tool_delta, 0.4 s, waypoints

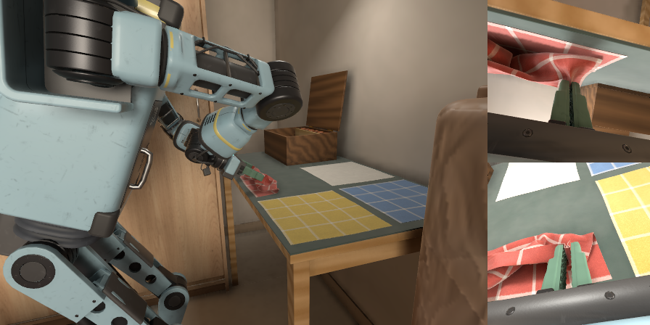R 34 243 780, 83 53 20, 24 0 -97, 8. L 2 243 915, 82 53 20, -24 0 97, 2. Base. Camera 1073, -1 24 97, 100 6 0

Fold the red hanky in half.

R532501500500502500496 L468499499500497500498 B500500500
